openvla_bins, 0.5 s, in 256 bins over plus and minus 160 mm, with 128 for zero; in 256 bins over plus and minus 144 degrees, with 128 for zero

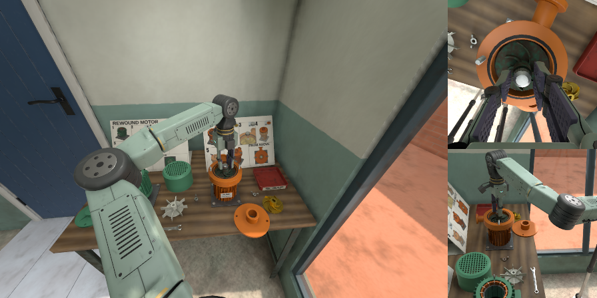R 6 62 633, 1 83 55, 89 -26 38, 32. Base. Camera 598, 0 -83 -56

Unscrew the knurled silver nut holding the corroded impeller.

128 128 127 128 175 160 69 128 128 128
